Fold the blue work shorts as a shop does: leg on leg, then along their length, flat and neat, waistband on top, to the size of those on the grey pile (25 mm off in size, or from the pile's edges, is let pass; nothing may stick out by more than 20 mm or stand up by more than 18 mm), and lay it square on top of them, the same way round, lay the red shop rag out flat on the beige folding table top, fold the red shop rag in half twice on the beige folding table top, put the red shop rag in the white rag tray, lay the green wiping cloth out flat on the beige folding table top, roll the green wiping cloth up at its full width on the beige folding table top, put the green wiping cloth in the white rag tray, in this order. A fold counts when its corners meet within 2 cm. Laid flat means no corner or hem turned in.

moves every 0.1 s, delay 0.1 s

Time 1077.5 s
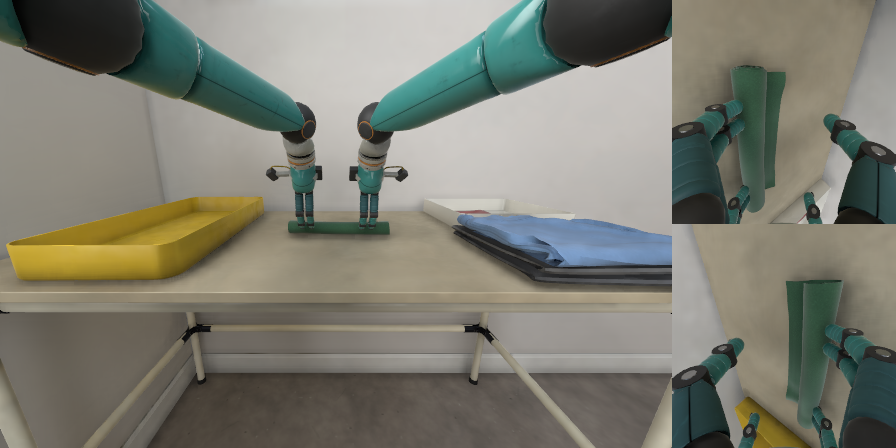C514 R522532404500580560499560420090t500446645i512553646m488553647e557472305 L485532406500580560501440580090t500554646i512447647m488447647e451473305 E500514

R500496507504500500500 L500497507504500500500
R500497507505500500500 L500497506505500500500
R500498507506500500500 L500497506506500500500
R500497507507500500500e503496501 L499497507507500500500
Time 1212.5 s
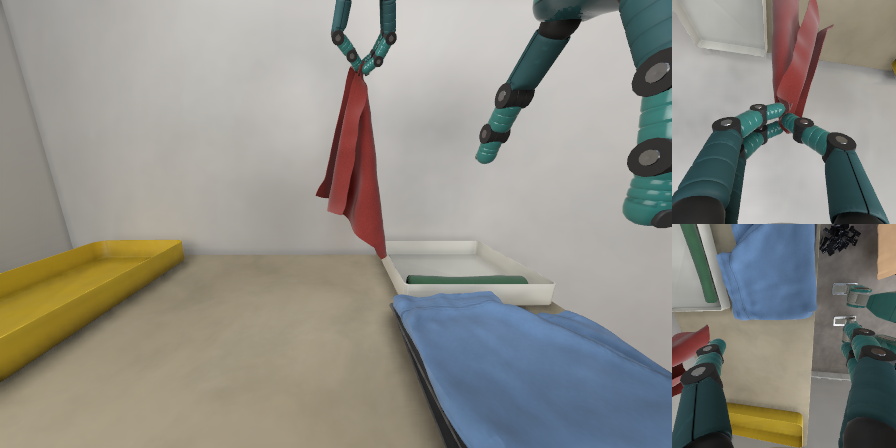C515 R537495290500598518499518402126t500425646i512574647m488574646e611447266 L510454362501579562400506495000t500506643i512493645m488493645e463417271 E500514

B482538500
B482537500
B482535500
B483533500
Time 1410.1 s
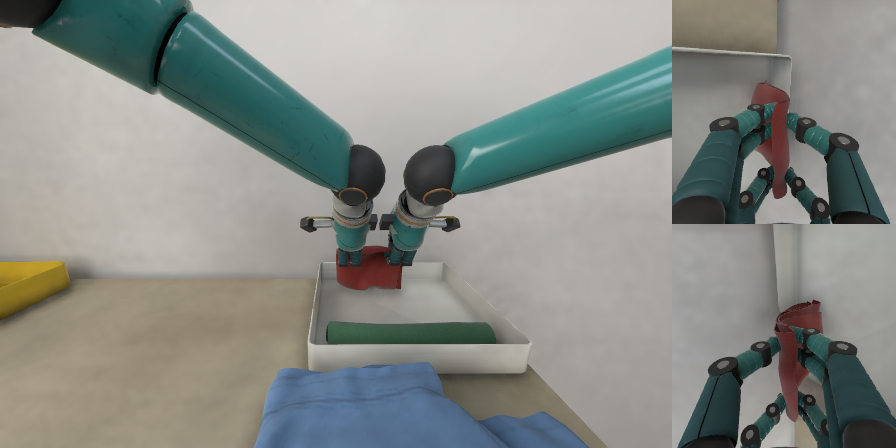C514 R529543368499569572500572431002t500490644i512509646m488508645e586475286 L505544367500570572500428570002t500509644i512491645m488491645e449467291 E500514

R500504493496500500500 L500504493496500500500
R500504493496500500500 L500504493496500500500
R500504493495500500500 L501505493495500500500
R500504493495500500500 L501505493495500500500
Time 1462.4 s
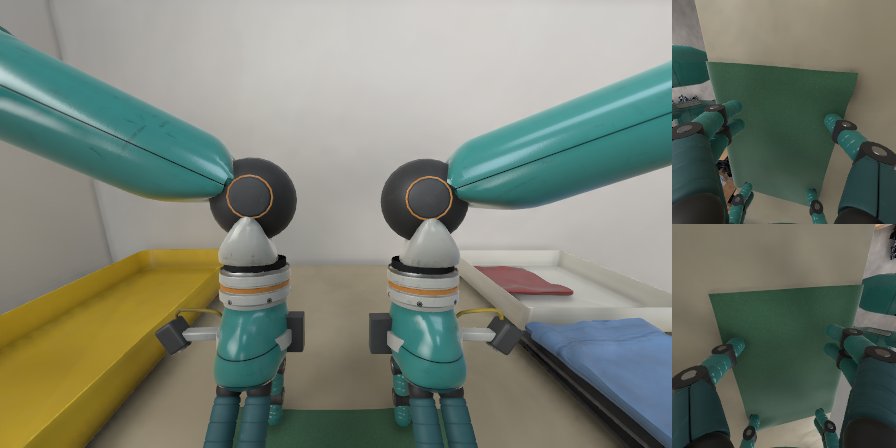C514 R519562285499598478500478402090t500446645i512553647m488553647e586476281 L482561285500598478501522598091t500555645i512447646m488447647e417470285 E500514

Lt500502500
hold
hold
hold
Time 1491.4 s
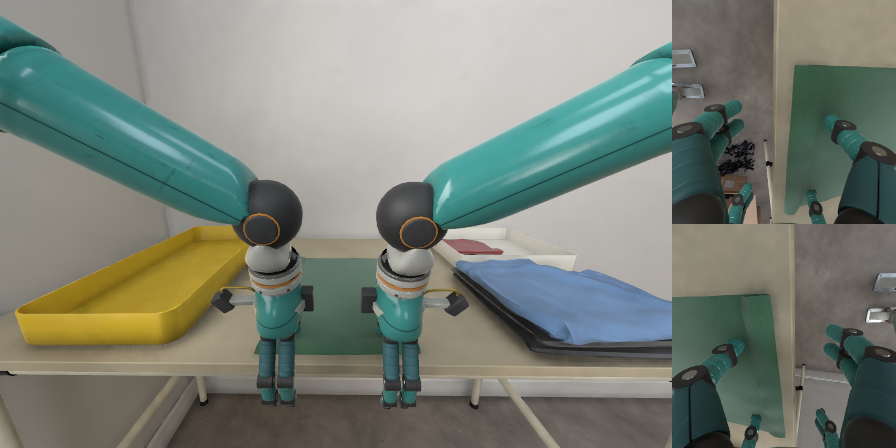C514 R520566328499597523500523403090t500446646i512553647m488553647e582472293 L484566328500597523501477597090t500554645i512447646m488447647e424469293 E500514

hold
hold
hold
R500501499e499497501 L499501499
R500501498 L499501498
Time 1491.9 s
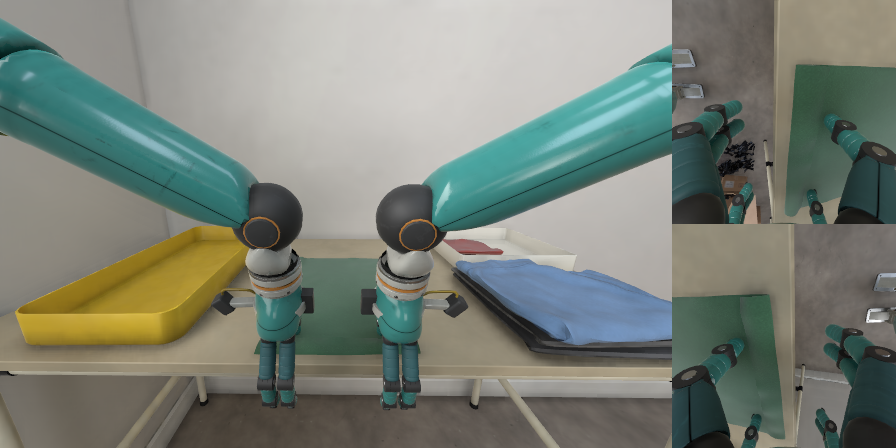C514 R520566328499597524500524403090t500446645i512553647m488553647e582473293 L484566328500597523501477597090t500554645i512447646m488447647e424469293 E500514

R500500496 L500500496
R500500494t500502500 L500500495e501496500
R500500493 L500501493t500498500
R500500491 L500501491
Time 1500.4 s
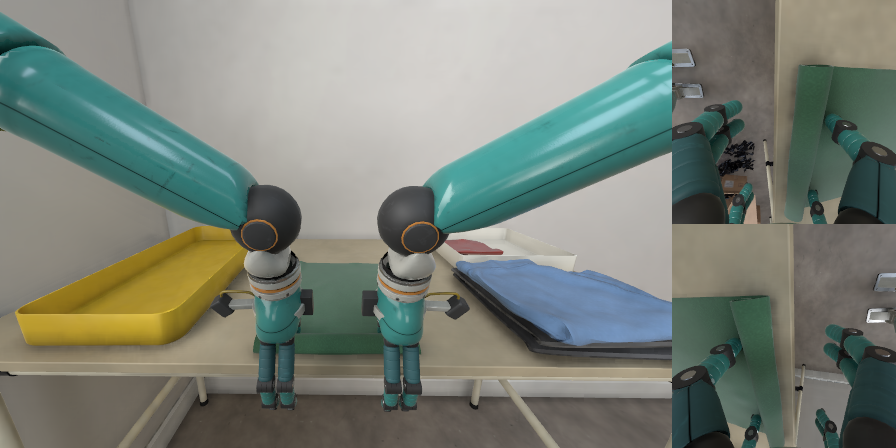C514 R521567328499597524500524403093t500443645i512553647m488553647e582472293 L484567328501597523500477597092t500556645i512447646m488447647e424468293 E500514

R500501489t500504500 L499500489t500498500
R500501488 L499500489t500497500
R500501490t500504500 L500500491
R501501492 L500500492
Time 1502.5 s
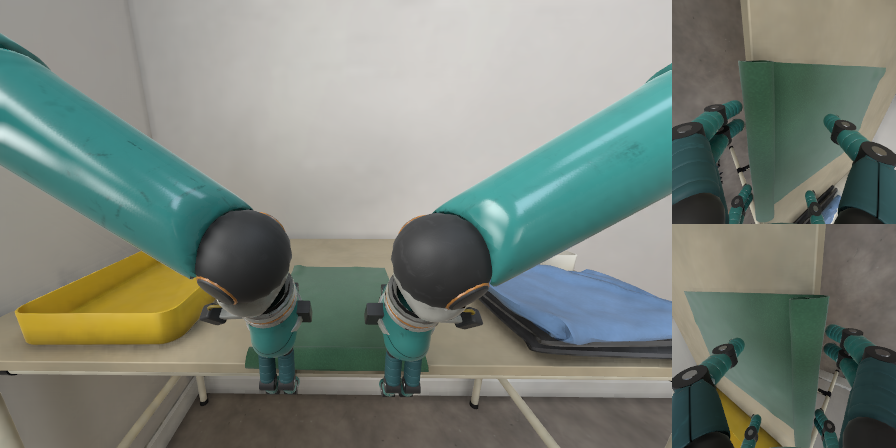C514 R521561332499582558500558418090t500446646i512553647m488553647e584473293 L483561332500582557501443582090t500554645i512447646m488447647e423469293 E500514

R500493503 L501492502
R499492501 L501491501
R500492500 L500493501
R500492501 L499493502
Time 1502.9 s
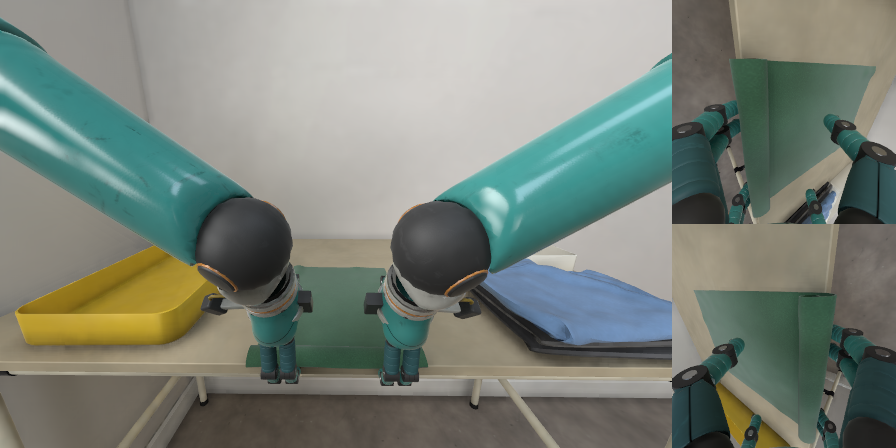C514 R521558333499581559500559419090t500446646i512553647m488553647e584471293 L484558333500581558501442581090t500554645i512447646m488447647e423467293 E500514

R500492502 L500492502
R500492502 L501492502
R500493504 L501492503
R500494505 L500494505
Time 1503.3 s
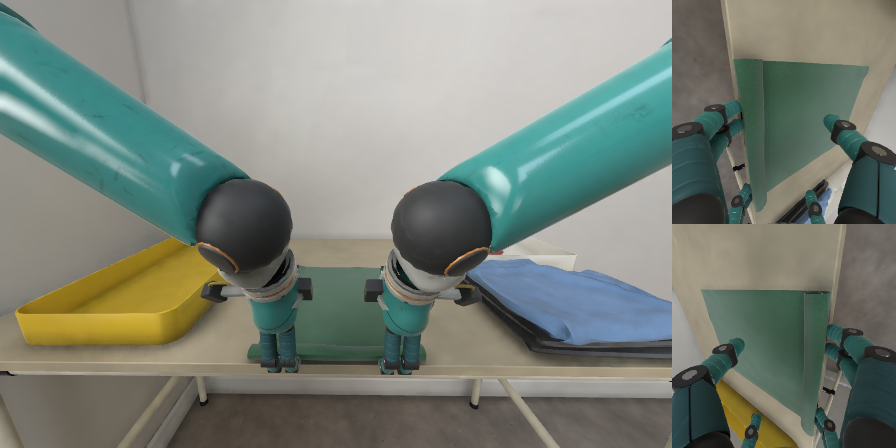C514 R521555334499581559500559419090t500446646i512553647m488553647e584469293 L484554334500581558501442581090t500554645i512447646m488447647e422464293 E500514

R500495506 L499495506
R500496506 L499497506
R500498505 L500498505
hold
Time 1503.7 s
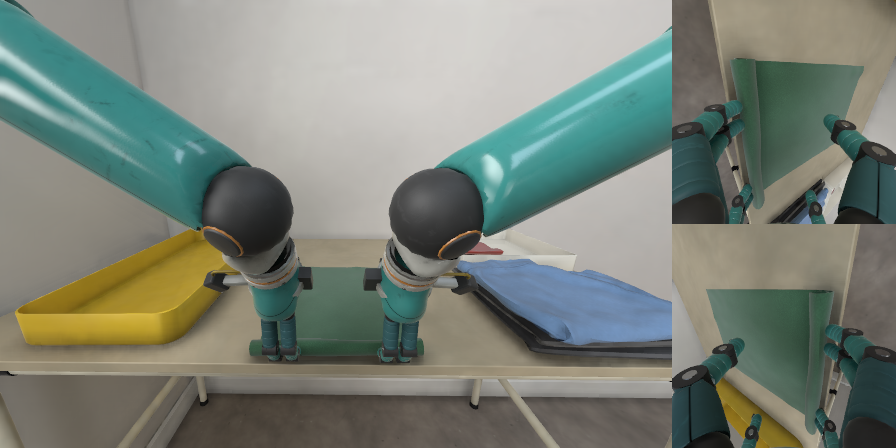C514 R521553337499581559500559419090t500446646i512553647m488553647e584467293 L483552337500581558501442581090t500554645i512447646m488447647e422463293 E500514

hold
R500500500 L500500500
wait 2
R500499502 L500500502
R500499504 L500500503
R500499505 L501499505
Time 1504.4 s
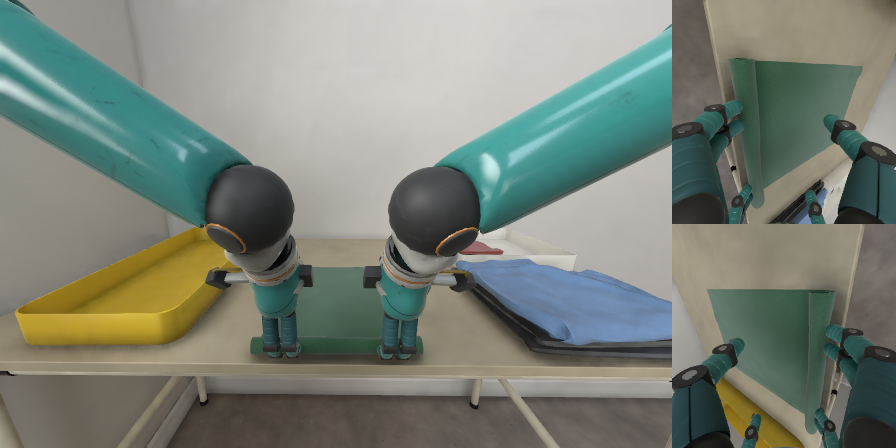C514 R521552337499581559500559419090t500446646i512553647m488553647e584467293 L484552338500581558501442581090t500554645i512447646m488447647e422463293 E500514

R500499506 L501498506
R500498507501500500500 L500498506501500500500
R500498506502500500500 L500498506502500500500
R500498506503500500500 L500498506503500500500
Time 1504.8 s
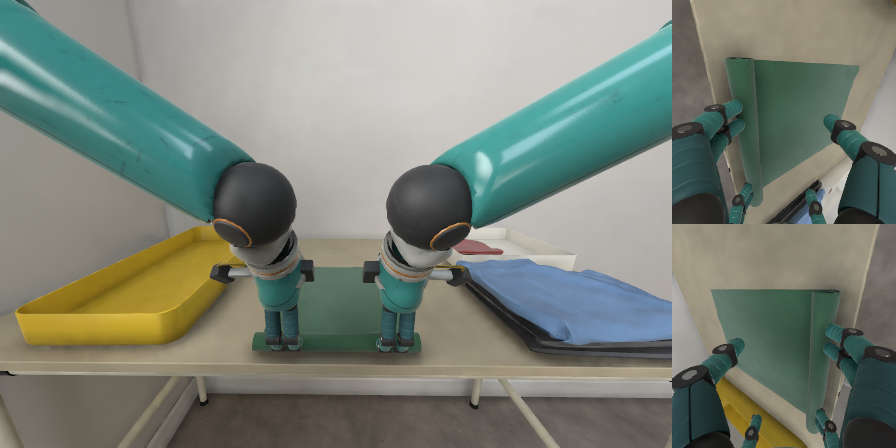C514 R521552340499580559500559420090t500446646i512553647m488553647e584466293 L484551340500581559501441581090t500554645i512447646m488447647e423462293 E500514

R500497506504500500500 L500498506504500500500
R500497506505500500500 L499498506505500500500
R499498506506500500500 L500497505506500500500
R500498505507500500500 L500498505507500500500
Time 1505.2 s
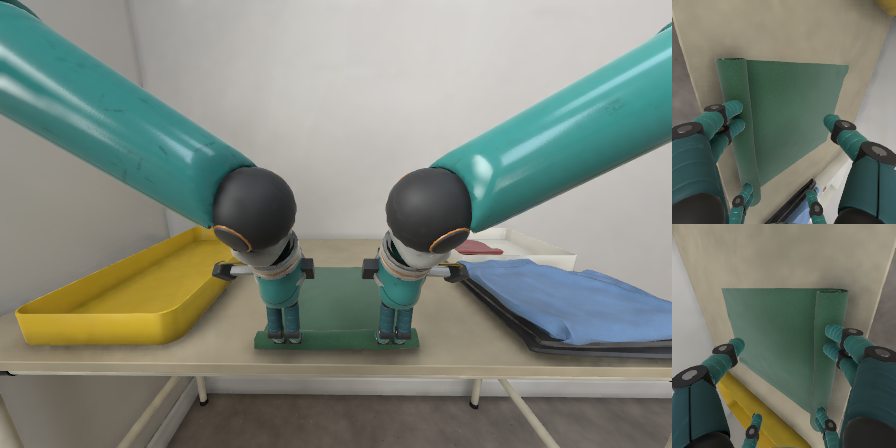C514 R521550343499576565500565424090t500446646i512553647m488553647e584467293 L484550343500577564501436577090t500554645i512447646m488447647e423463293 E500514

R501498505507500500500 L500498505507500500500
R501499506507500500500 L500498505507500500500
R500499506507500500500 L500499505507500499500
R500499504507500500500e496503501 L500500505507500499500
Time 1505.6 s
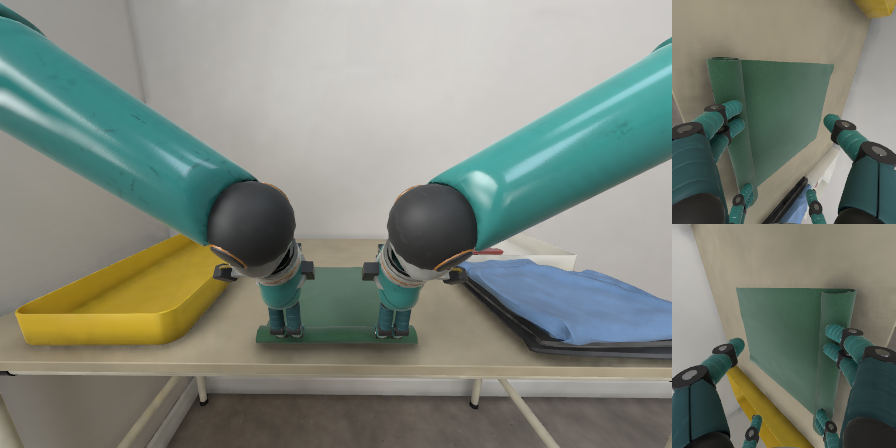C514 R521549346499569572499572431090t500446646i512553647m488553647e584469293 L484549345500569572501428569090t500554645i512447646m488447647e423465293 E500514

R499500503505500500500 L500499504505500500500
R499500502
L500500501501500500500
hold
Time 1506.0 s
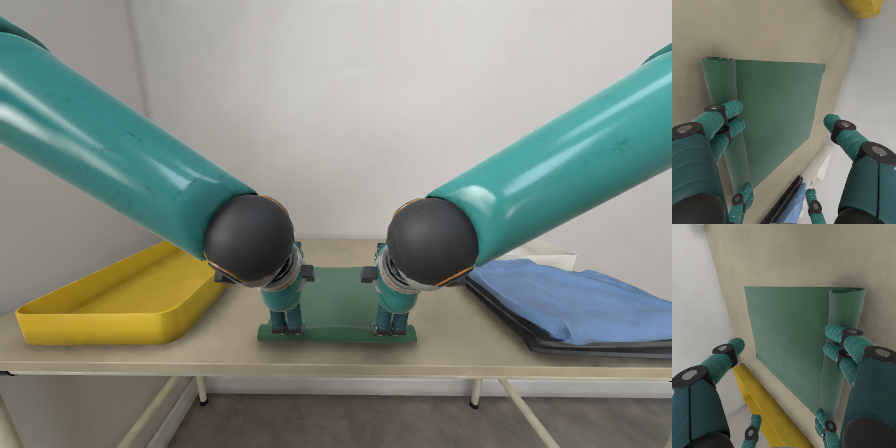C514 R521549347499565576500576435090t500446646i512553647m488553647e583470293 L484549347501565576500424565090t500554645i512447646m488447647e423467293 E500514

hold
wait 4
R500500500501500500500
hold
hold
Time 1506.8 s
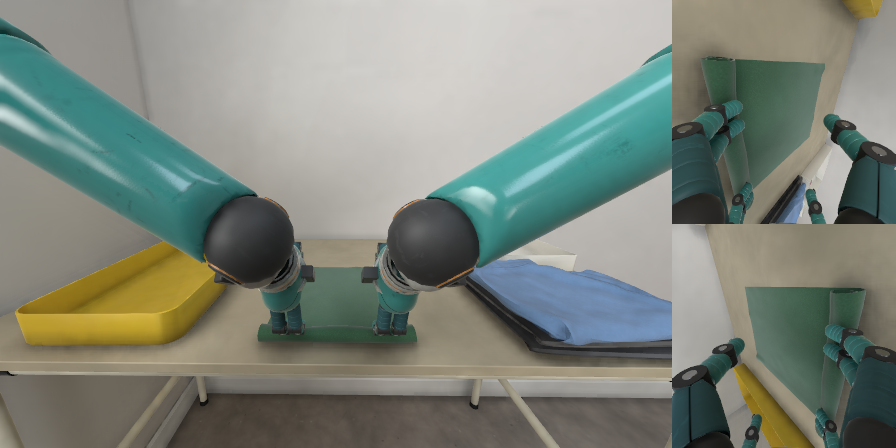C514 R521549347499564577499577436090t500446646i512553647m488553647e583470293 L484549347501565576500424565090t500554645i512447646m488447647e423467293 E500514

R500500500
R500500501 L500500501501500500500
R501500502502500500500 L500500502502500500500
R500499503 L500499503502500500500
R500498504502500500500 L500498505502500500500
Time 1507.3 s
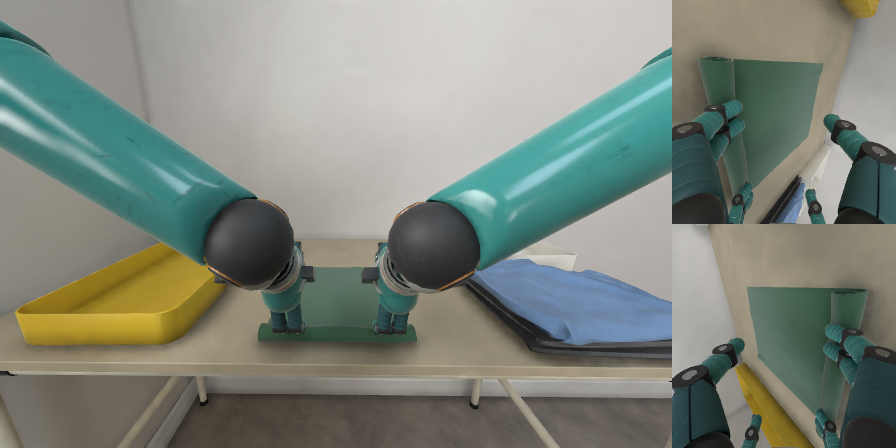C514 R521549348499563578500578437090t500446646i512553647m488553647e583471293 L484549347501563577500423563090t500554645i512447646m488447647e423468293 E500514

R500494503501500500500 L500494504501500500500
R500491500498500500500 L500490502498500500500
R500490497495500500500 L500490498495500500500
R499495493492500500500 L500495492492500500500
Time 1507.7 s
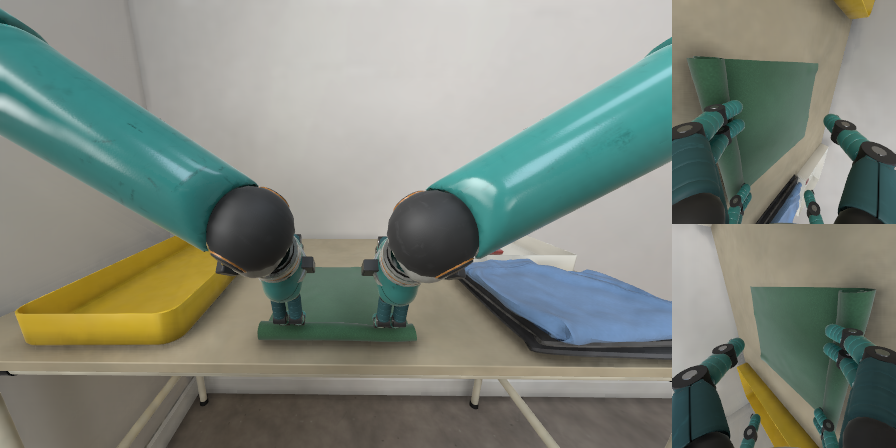C514 R521546348499564577500577436090t500446646i512553647m488553647e583469293 L484545349501564577500423564090t500554645i512447646m488447647e423466293 E500514

R499501489490500500500 L499500488490500500500
R500503486489500500500 L499504486489500500500
R500505486489500500500 L500506487490500500500
R500506490492500500500 L500506490492500500500
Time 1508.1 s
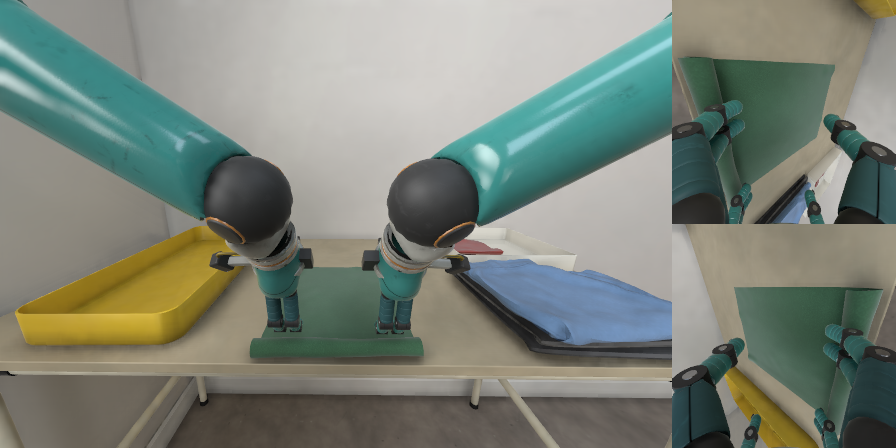C514 R521547343499575566500566425090t500446646i512553647m488553647e584465293 L483546343501575566500434575090t500554645i512447646m488447647e422462292 E500514

R500505494495500500500 L500505494494500500500e502495500
hold
hold
hold
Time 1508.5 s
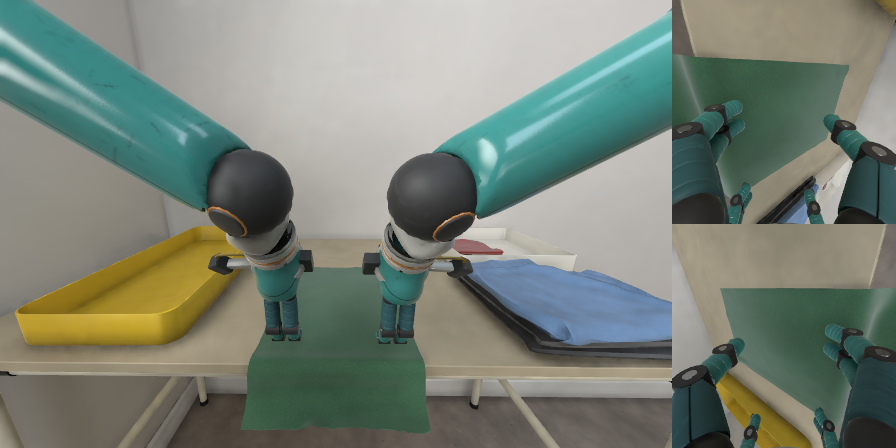C514 R521548340499579562500562421090t500446646i512553647m488553647e584464293 L484548341501579561500439579090t500554645i512447646m488447647e422460292 E500514

hold
hold
hold
hold
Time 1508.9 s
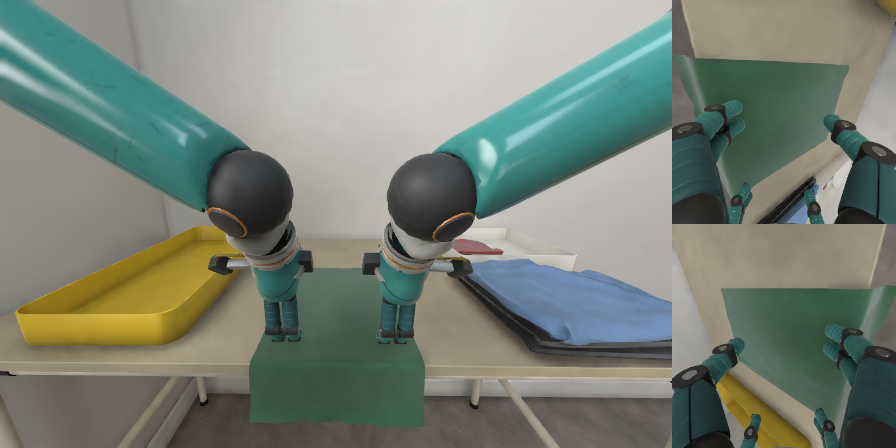C514 R521548340499579562500562421090t500446646i512553647m488553647e584464293 L483548341501579561500439579090t500554645i512447646m488447647e422460292 E500514

hold
hold
hold
hold
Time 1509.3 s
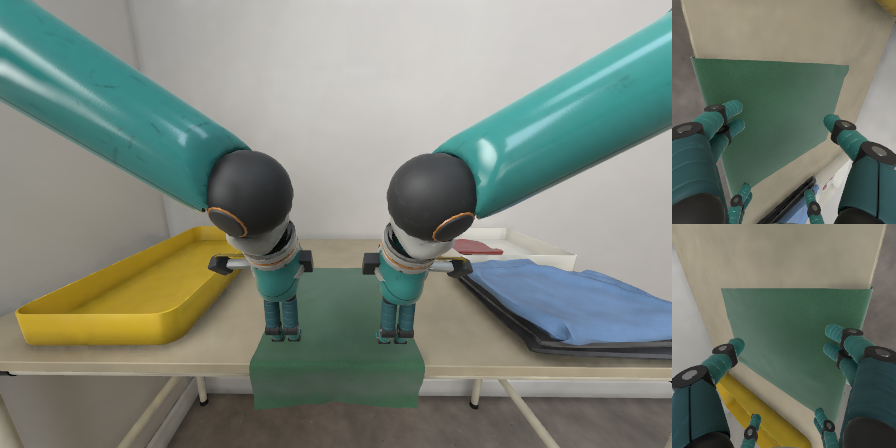C514 R521548340499579562500562421090t500446646i512553647m488553647e584464293 L483548341501579561500439579090t500554645i512447646m488447647e422460292 E500514

hold
hold
hold
hold
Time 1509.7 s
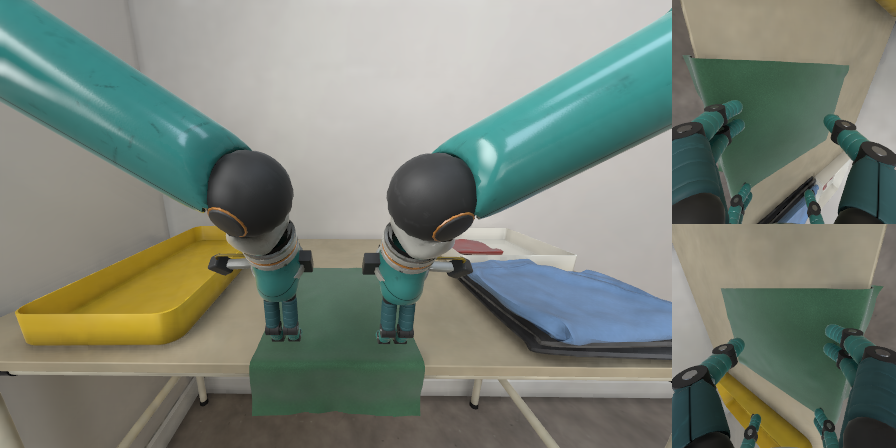C514 R521548340499579562500562421090t500446646i512553647m488553647e584464293 L483548341501579561500439579090t500554645i512447646m488447647e422460292 E500514

hold
hold
hold
hold
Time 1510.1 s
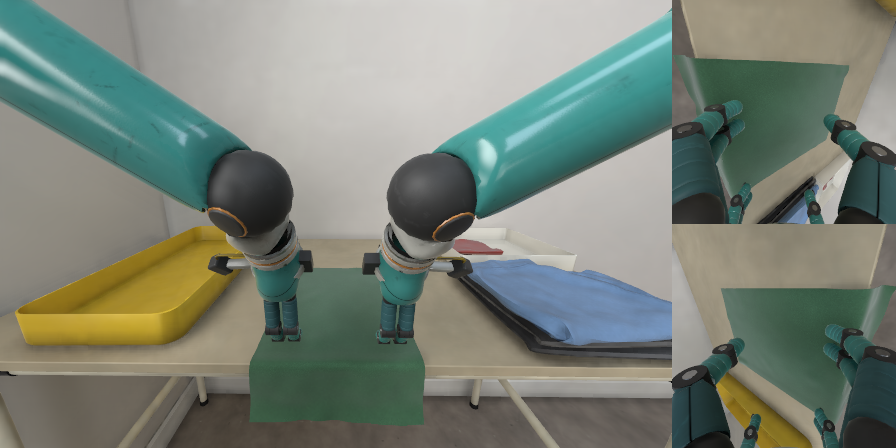C514 R521548340499579562500562421090t500446646i512553647m488553647e584464293 L483548341501579561500439579090t500554645i512447646m488447647e422460292 E500514

hold
hold
hold
hold
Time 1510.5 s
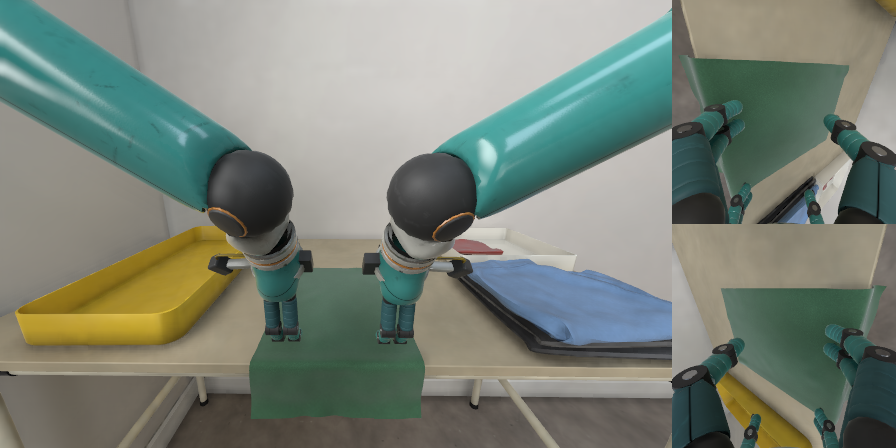C514 R521548340499579562500562421090t500446646i512553647m488553647e584464293 L483548341501579561500439579090t500554645i512447646m488447647e422460292 E500514

hold
hold
hold
hold
R500500507 L500500507
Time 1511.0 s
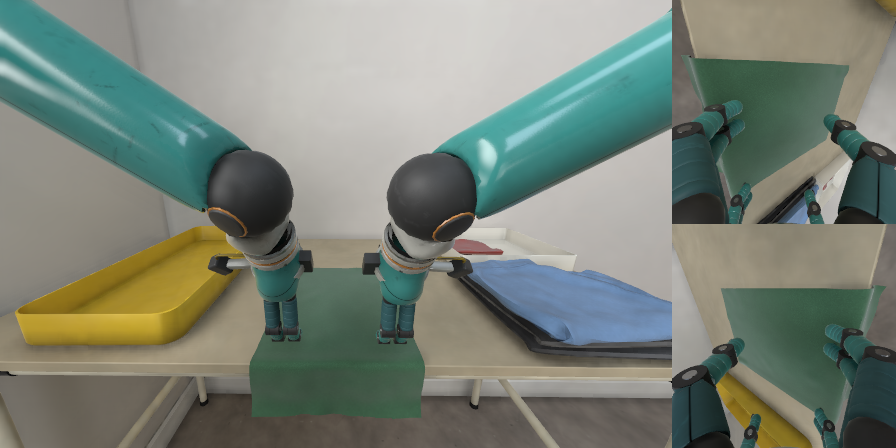C514 R521548340499579562500562421090t500446646i512553647m488553647e584464293 L483548341501579561500439579090t500554645i512447646m488447647e422460292 E500514

R500499515 L500499515501500500500
R500498521501500500500 L500498522
R501498525502500500500 L501498526501500500500
R501498527 L501498527502500500500
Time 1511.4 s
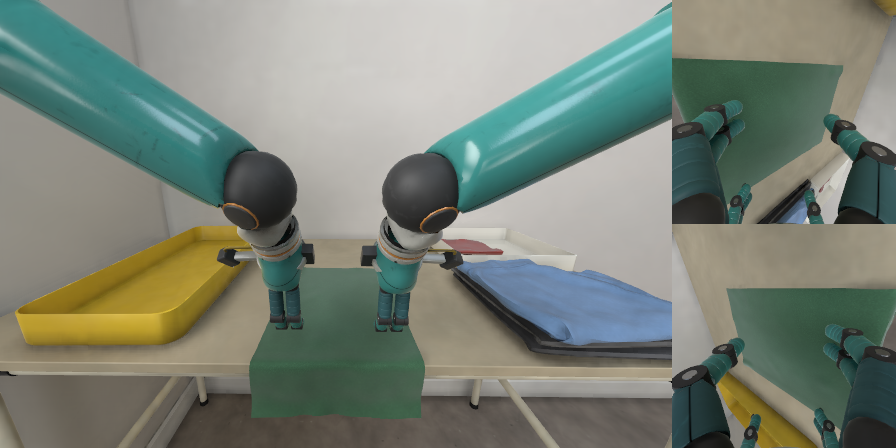C514 R521548348499578562500562422090t500446646i512553647m488553647e583464293 L483547348501579562500438579090t500554645i512447646m488447647e423460293 E500514

R501499527501500500500 L502499526
R500499526502500500500 L501500526501500500500
R500500526502500500500 L501501526502500500500
R500500527 L501502527
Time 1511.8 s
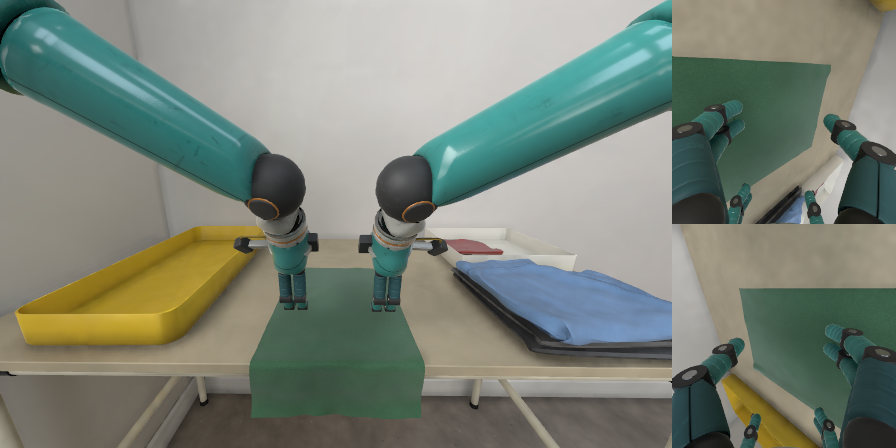C514 R521547360499577564499564423090t500446646i512553647m488553647e580466294 L484547360500577563500437577090t500554645i512447646m488447647e426462294 E500514

R500502528501500500500 L500503528502501500500
R500504527502500500500 L500504528
R500506525502500500500 L499505526502500500500
R500506521502500500500 L500505520
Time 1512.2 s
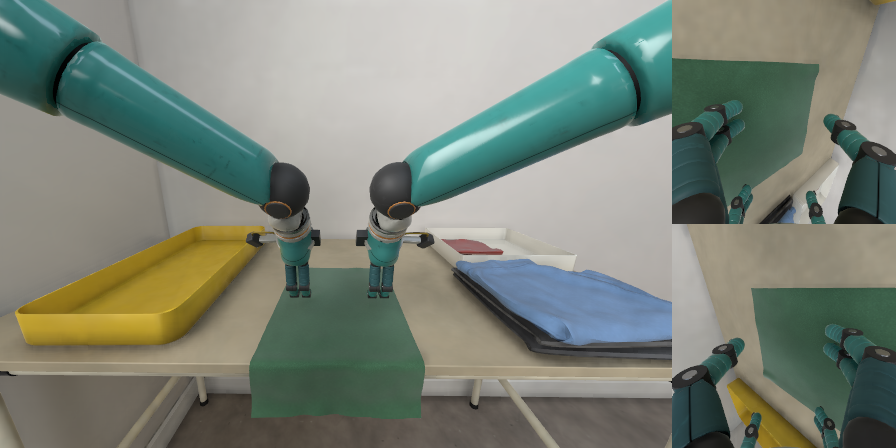C514 R521549372499576565500565424090t500446646i512553647m488553647e575469295 L484549373501576565501435576090t500554645i512447646m488447647e431466295 E500514

R500507515 L500506514
R500509509501500500500 L500508509501500500500
R501510505 L500510504
R501508502 L500509502
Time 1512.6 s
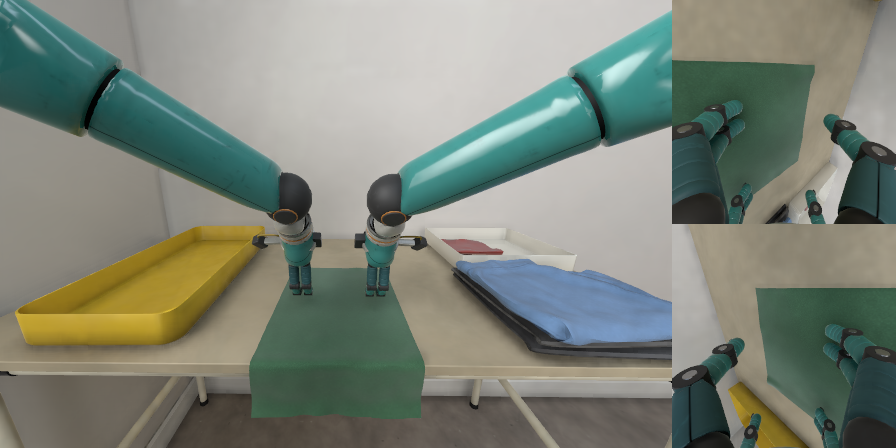C514 R521552378499575567500567425090t500446646i512553647m488553647e571473295 L484552378501575566501434575090t500554645i512447646m488447647e435471295 E500514

R500505501 L501505501
R500504501 L501503500
hold
hold
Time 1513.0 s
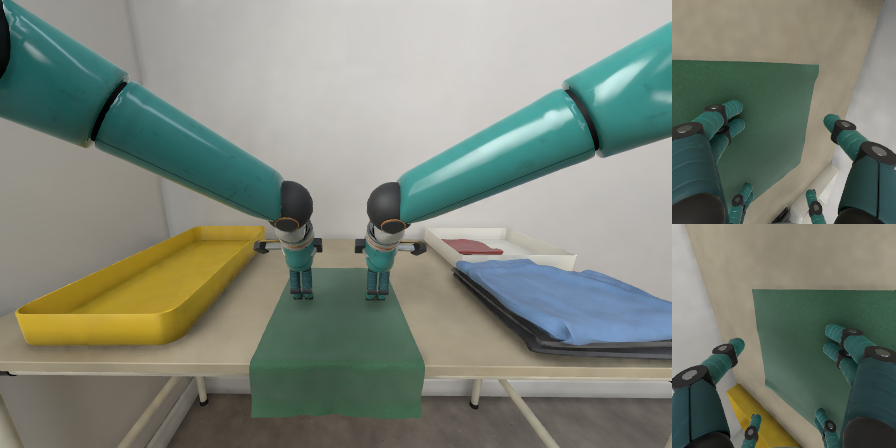C514 R521554378500574567500567426089t500446646i512553647m488553647e570475295 L484554378501575566501434575090t500554645i512447646m488447647e436473295 E500514

hold
hold
hold
hold
